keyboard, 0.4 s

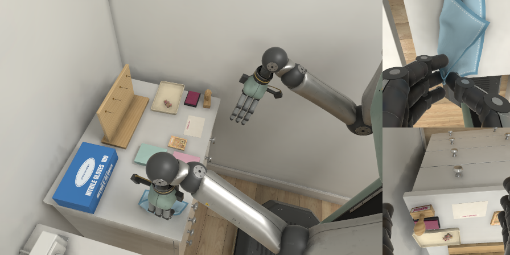R 217 788 683, -24 97 7, -26 0 -97, 126, tips 0 -75 145, 23 74 147, 0 74 147, -23 74 147. L -45 814 300, 0 100 -1, 42 0 91, 0, tips 0 8 144, 23 -7 146, 0 -10 146, -23 -7 146. Camera 1714, 3 81 59, 100 -4 0

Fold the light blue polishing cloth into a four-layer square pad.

L> a10 r21 w8 q16 x1
